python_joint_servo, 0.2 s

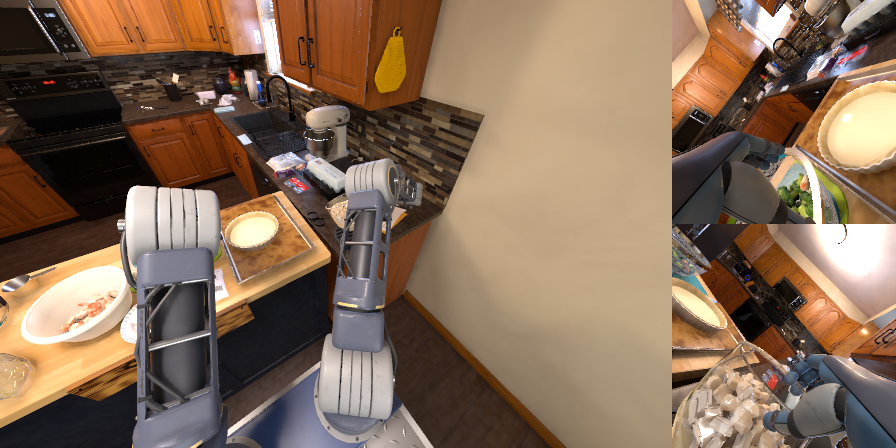R joints 40 55 -29 82 97 79 -126, 673 -541 1131, 42 16 -89, 86 25 45, 27, tips 10 31 105, 19 71 92, 4 71 94, -12 70 92. L joints -34 42 -36 102 -56 -26 67, 822 15 1139, 25 -7 -97, -93 25 -26, 81, tips 13 10 103, 18 -89 104, 3 -89 105, -11 -90 102. Torso joints 705. Camera 132 -48 1701, 60 -41 -69, -56 -83 0
right.servo_j([0.692, 0.957, -0.512, 1.430, 1.686, 1.372, -2.194])
right.gripper.move(0.027)
right.move_thumb(0.010, 0.031, 0.105)
right.move_index(0.019, 0.071, 0.092)
right.move_middle(0.004, 0.071, 0.094)
right.move_ring(-0.012, 0.070, 0.092)
left.servo_j([-0.590, 0.733, -0.626, 1.787, -0.983, -0.449, 1.166])
left.gripper.move(0.081)
left.move_thumb(0.013, 0.010, 0.103)
left.move_index(0.018, -0.089, 0.104)
left.move_middle(0.003, -0.089, 0.105)
left.move_ring(-0.011, -0.090, 0.102)
torso.move(0.705)

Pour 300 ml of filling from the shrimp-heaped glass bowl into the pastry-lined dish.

right.servo_j([0.705, 0.951, -0.501, 1.440, 1.710, 1.392, -2.219])
right.gripper.move(0.012)
right.move_thumb(0.011, 0.053, 0.097)
right.move_index(0.019, 0.068, 0.088)
right.move_middle(0.004, 0.070, 0.094)
right.move_ring(-0.011, 0.066, 0.089)
left.servo_j([-0.590, 0.735, -0.627, 1.788, -0.980, -0.451, 1.164])
